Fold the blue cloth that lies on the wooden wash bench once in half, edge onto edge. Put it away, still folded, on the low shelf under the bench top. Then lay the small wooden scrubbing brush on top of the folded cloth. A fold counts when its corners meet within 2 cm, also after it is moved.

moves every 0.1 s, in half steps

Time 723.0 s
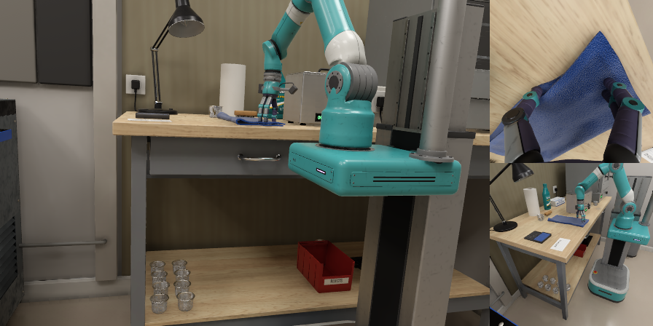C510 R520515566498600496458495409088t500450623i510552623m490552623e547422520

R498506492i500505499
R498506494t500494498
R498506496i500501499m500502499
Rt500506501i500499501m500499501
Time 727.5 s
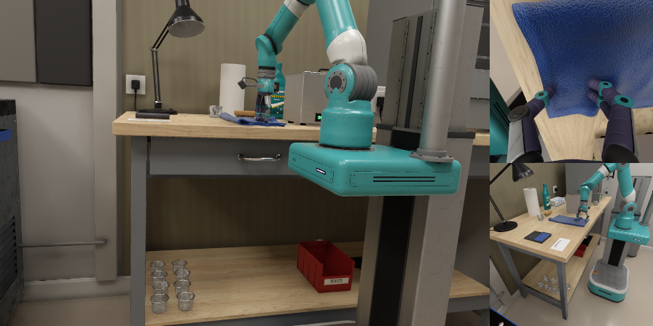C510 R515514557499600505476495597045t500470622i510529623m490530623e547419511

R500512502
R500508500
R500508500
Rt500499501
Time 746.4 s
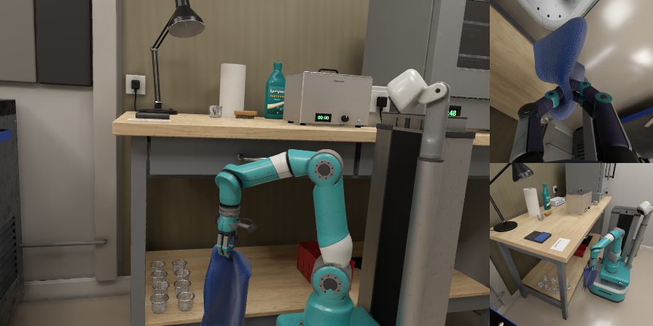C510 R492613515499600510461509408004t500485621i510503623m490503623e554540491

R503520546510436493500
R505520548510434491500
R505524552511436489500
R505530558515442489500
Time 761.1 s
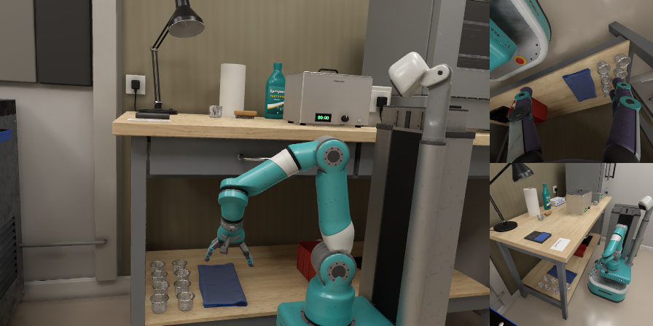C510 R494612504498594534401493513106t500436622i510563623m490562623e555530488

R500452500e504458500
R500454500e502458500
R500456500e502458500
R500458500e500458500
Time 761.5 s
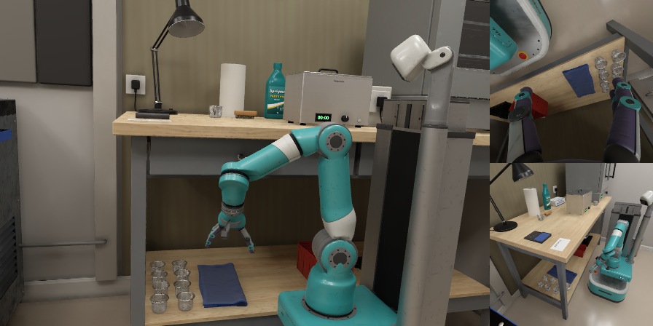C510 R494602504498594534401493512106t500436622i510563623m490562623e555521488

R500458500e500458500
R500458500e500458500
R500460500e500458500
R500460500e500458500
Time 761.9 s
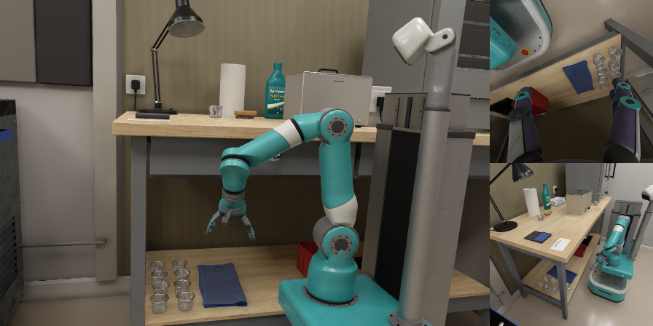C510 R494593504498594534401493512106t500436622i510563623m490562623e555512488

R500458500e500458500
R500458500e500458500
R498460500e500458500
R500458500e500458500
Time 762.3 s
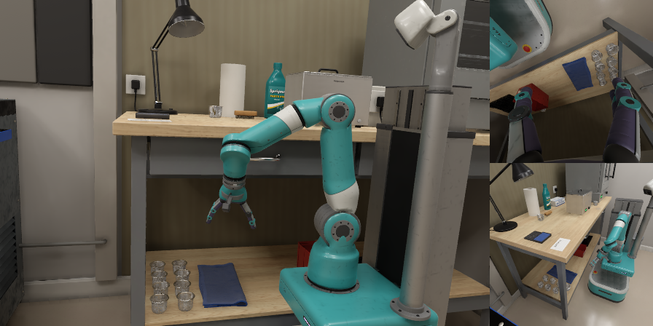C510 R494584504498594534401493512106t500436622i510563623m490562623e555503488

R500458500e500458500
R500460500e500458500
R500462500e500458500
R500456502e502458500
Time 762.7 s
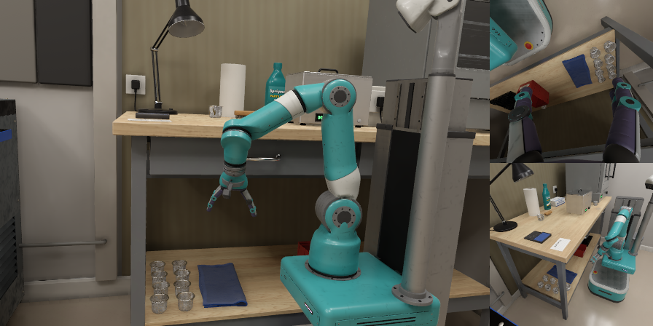C510 R494575504498594534401493512106t500436622i510563623m490562623e555494488

R500456500e502458500
R500458500e500458500
R500460500e500458500
R500462500e500458500
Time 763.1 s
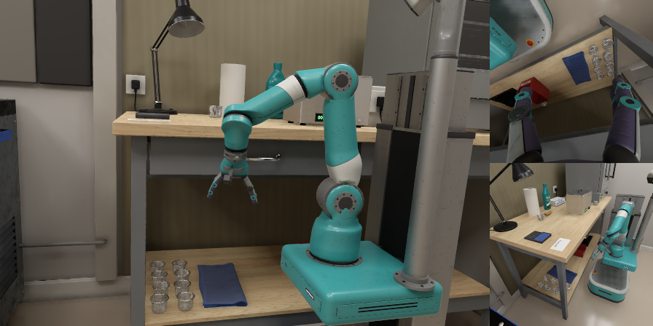C510 R494566504498594534401493512106t500436622i510563623m490562623e555485488

R500458500e500458500
R500458500e500458500
R500456500e500458500
R500460500e500458500
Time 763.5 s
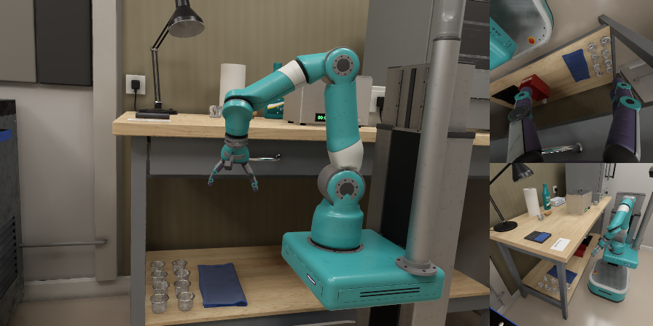C510 R494557504498594534401493513106t500436622i510563623m490562623e555476488

R500460500e500458500
R500458500e500458500
R500456500e500458500
R498458500e500458500
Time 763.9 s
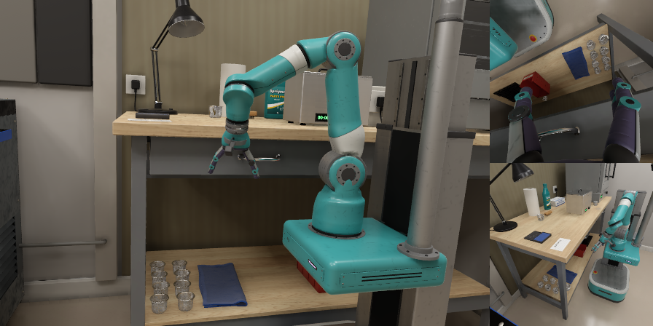C510 R494548504498594534401493512106t500436622i510563623m490562623e555467488

R498458500e500458500
R500460500e500458500
R500460500e500458500
R500458500e502458500
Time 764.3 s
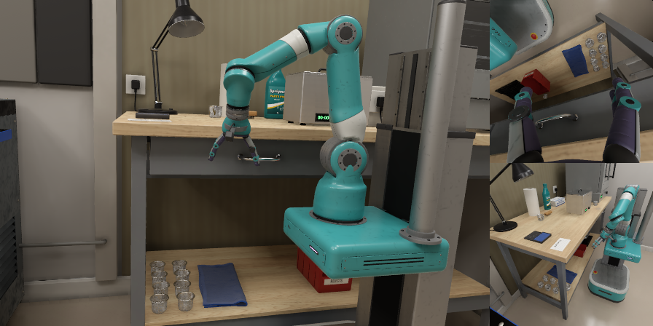C510 R494539504498594534401493512106t500436622i510563623m490562623e555458488

R500458500e502458500
R500458500e502458500
R500460500e500458500
R500462500e498458500
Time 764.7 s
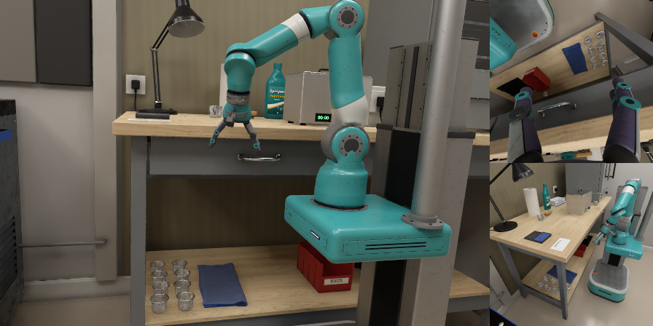C510 R494530504498594534401493512106t500436622i510563623m490562623e555449488

R500466500e496458500
R500474500e496464500
R500480500e498474500
R500486500e500486500
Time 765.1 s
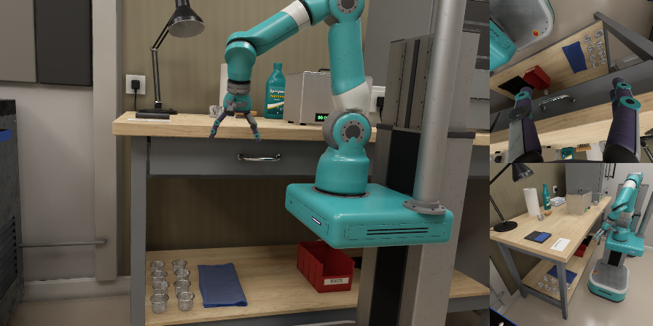C510 R494524504498594534401493512106t500436622i510563623m490562623e554441488

Re502494500
hold
hold
R489486513498518506500
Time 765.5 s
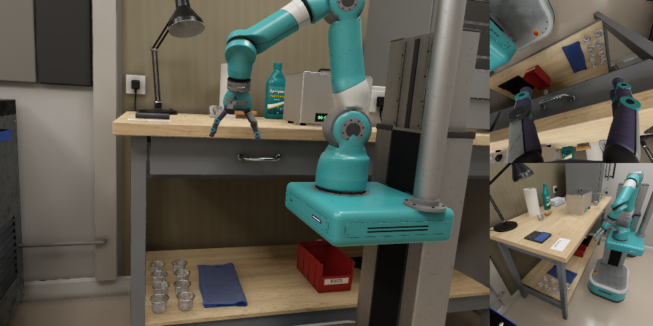C510 R494523504498594534401492514106t500436622i510563623m490562623e554441488

R478472527499536512500
R468458542501554520500
R465448552501568524500
R467444558500576526500
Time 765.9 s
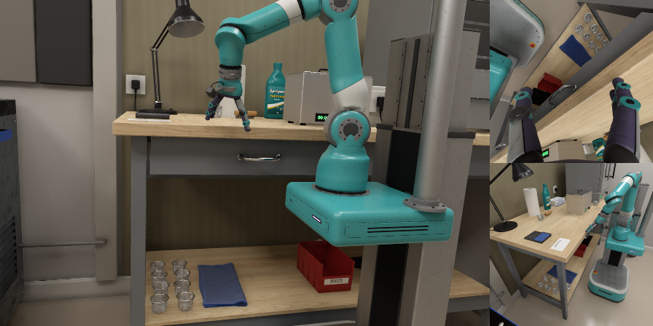C510 R488514514499594535418479554106t500436622i510563623m490562623e552441489

R470444562500576526500
R476444562502576526500
R482446563502576526500
R488446563502574528500
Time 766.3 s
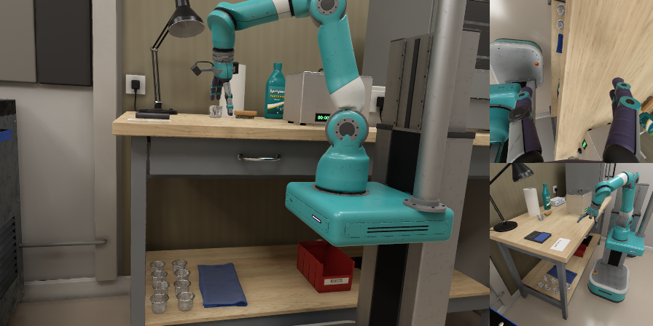C510 R483502528500594535466468588106t500436622i510563623m490562623e547442492

R492444563502574528500
R496446562500574528500
R500448562500574528500
R506448562500574528500
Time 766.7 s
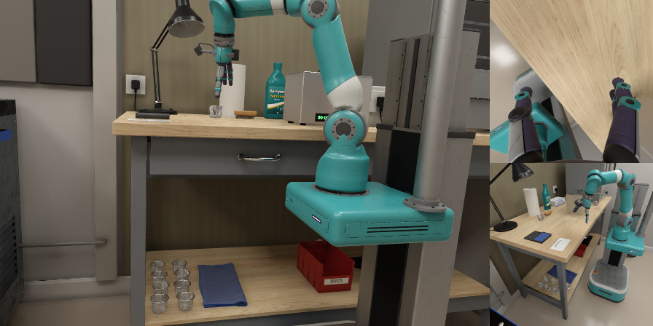C510 R483490541500594534525467591106t500436622i510563623m490562623e544443496

R510446562500574528500
R514448561500574528500
R517450559500574528500
R522452563500572530500
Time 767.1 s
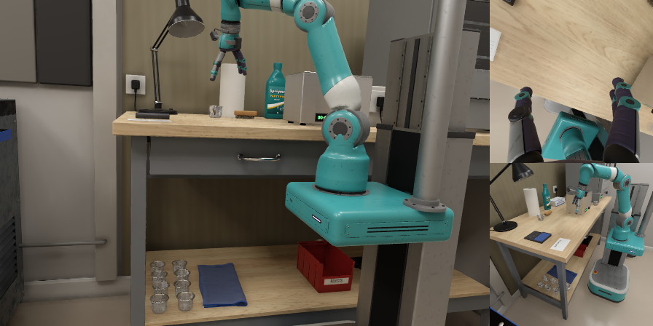C510 R486479554498594534575479563106t500436622i510563623m490562623e541445502

R522458571500570530500
R521472587504562528500
R518488599509550523500
R514504605513532519500
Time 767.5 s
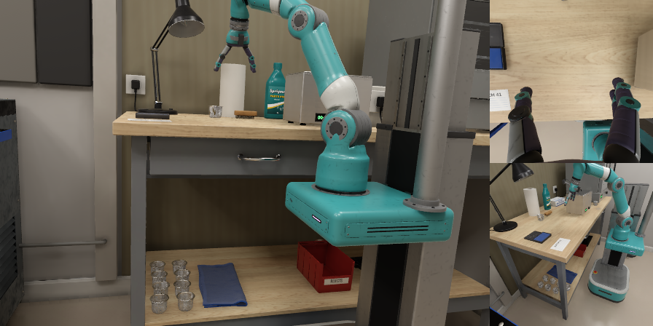C510 R490474573495592538597495526106t500436622i510563623m490562623e539448510

R510516606515518513500
R506526606516506507500
R504534606518498503500
R506538604518496503500
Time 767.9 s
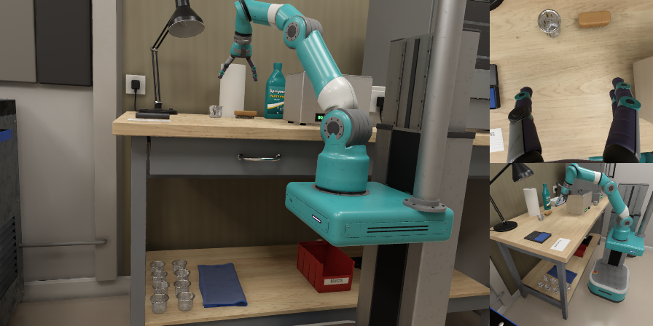C510 R492480596492587549598498521106t500436622i510563623m490562623e537453520

R510540602518494505500
R514540601520494505500
R518540601520496505500
R522540599520498505500
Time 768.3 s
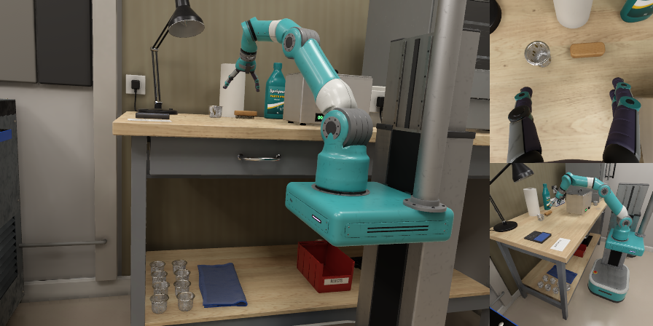C510 R496489618488580559598499522106t500436622i510563623m490562623e537459529

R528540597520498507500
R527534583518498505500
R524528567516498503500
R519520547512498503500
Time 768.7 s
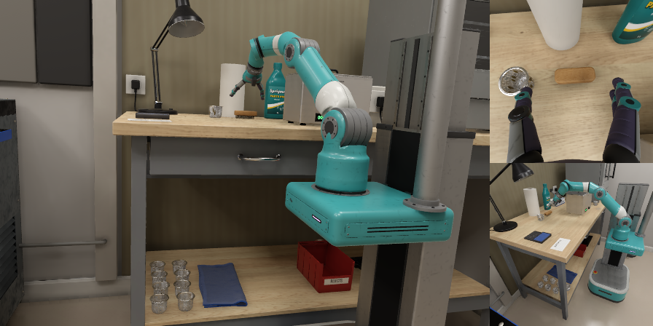C510 R502495635485572568597500523106t500436622i510563623m490562623e539464537

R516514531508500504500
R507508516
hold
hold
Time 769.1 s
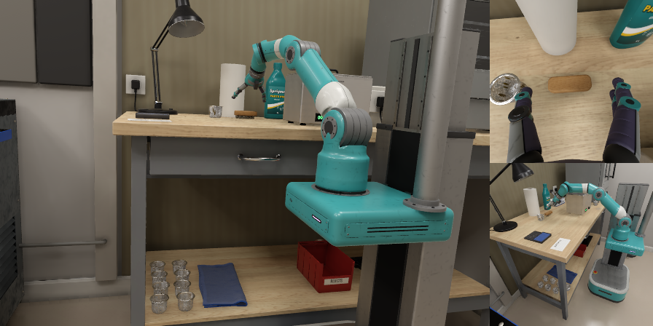C510 R504497638484570570597500522106t500436622i510563623m490562623e540466539

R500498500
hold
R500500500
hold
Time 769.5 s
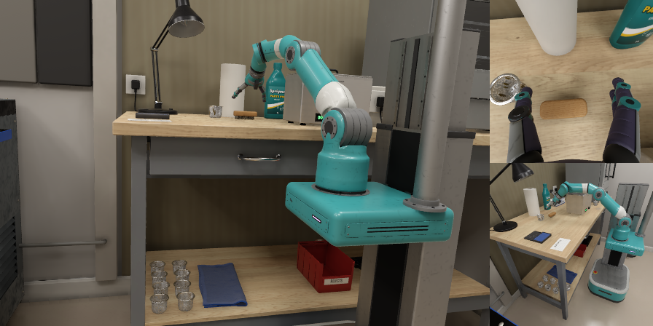C510 R504497638484570570597500522106t500436622i510563623m490562623e540466539

hold
hold
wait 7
R497504486494498498500
R494510470488498497500
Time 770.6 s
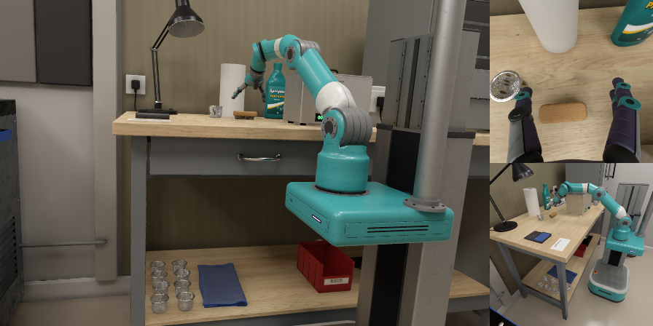C510 R503497636484572568597500523106t500436622i510563623m490562623e540465539

R493514456482498495500
R493518448478496493500
R493530456480496493500
R492542472484496495500
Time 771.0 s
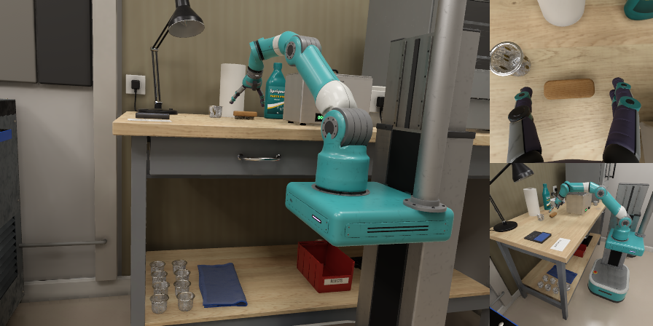C510 R502503626486581557597499525106t500436622i510563623m490562623e540463536

R494544492490498499500
R494540506
R497530510
R498522508
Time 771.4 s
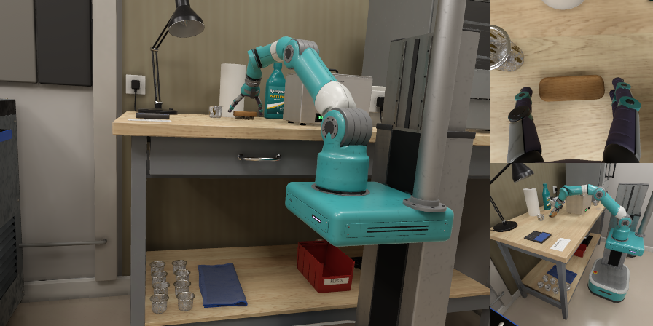C510 R501510627486583554597500526106t500436622i510563623m490562623e539465538

R498514506
R498508504
R500504502
hold
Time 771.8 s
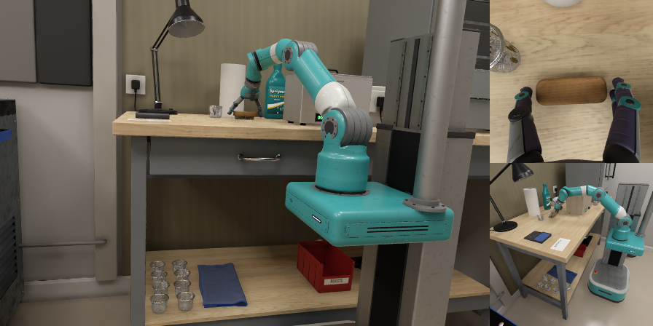C510 R501512628486583554597500526106t500436622i510563623m490562623e539466539

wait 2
Rt500505500i500495500m500495500
hold
Ri500496500m500496500
Rt500504500i500496500m500496500
Rt500504500i500496500m500496500
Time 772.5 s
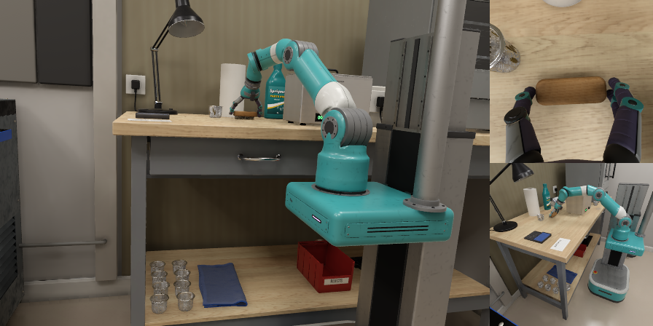C510 R501512628485583554597500526100t500442623i510557624m490556624e539466538

Ri500496500m500496500
Rt500503500i500496500m500496500
Rt500503500i500496500m500496500
Rt500499500i500496500m500501500
Rt500503501i500498500m500498500
Rt500514502i500492501m500490501
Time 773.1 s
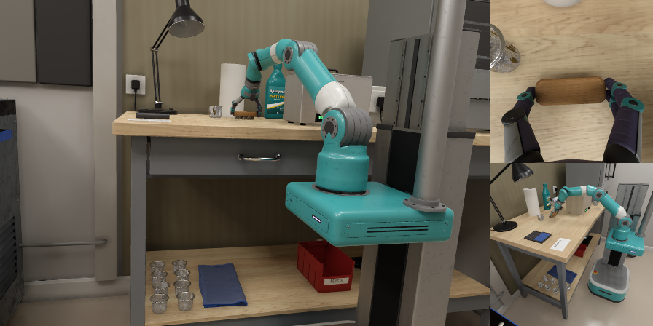C510 R501512628485583554597500526093t500445623i510551623m490552623e539466538

Rt500525502i500484502m500482502
Rt500526501i500481502m500481502
Rt500526500i500479501m500478501
Rt500526500
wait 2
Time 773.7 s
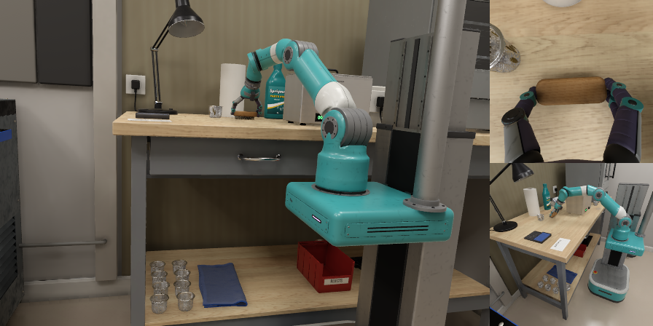C510 R501512628485583554597500526089t500448623i510550624m490551624e539466538

R502476492
R503450480
R498432460500492500500
R487426441498484498500
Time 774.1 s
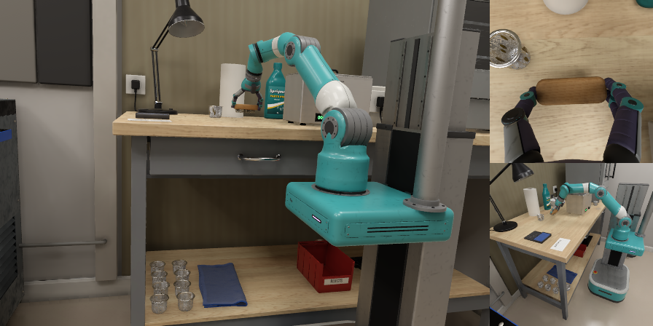C510 R501503624484583554596500528089t500448623i510550624m490551624e540462535

R475444421498474498500
R466468406498464500500
R468482398498460500500
R474486393498460500500
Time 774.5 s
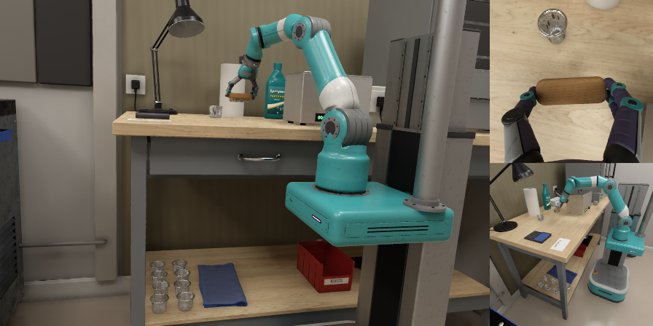C510 R494495604473583548587499550089t500448623i510550624m490551624e544451521

R478492393498462500500
R478494391498462502500
R478498391498464502500
R476502393500464504500
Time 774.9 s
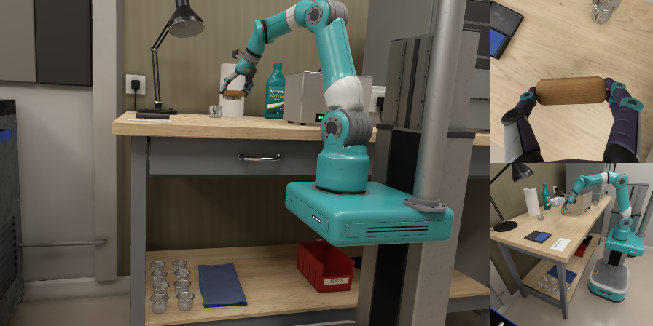C510 R489493581460583539570500571089t500448623i510550624m490551624e551444506

R474504393500464506500
R474504393500464508500
R472504393500464508500
R470504394500464508500
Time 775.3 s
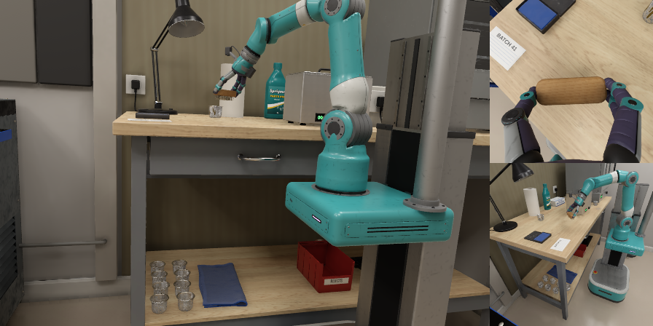C510 R483494558447580528549502587089t500448623i510550624m490551624e558441495

R472506393501464510500
R474506393501464512500
R480506393501464512500
R486506391503464512500
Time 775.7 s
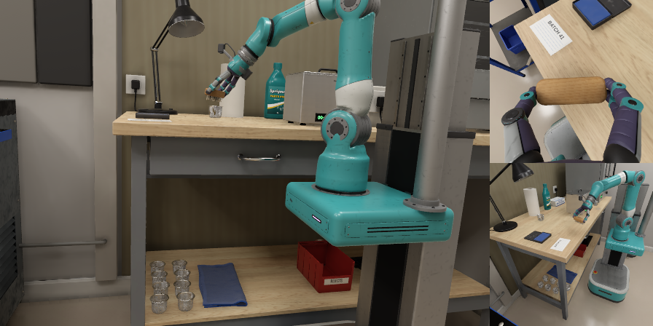C510 R477495535436575514525503597089t500448623i510550624m490551624e565440488

R494508390503466512500
R502510394503466512500
R507510407503470510500
R510508423500476508500
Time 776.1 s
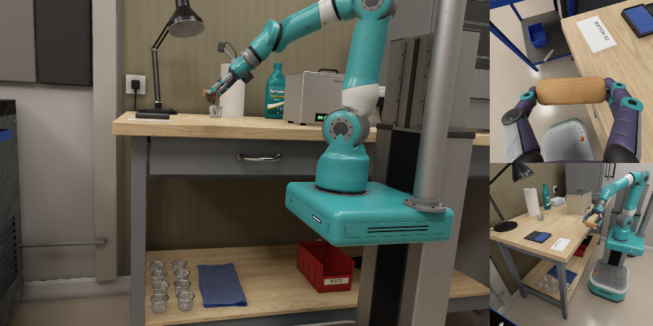C510 R477497513428569501501500600089t500448623i510550624m490551624e574441483

R509508443500482506500
R506506462500488504500
R503502482500494502500
R502500494
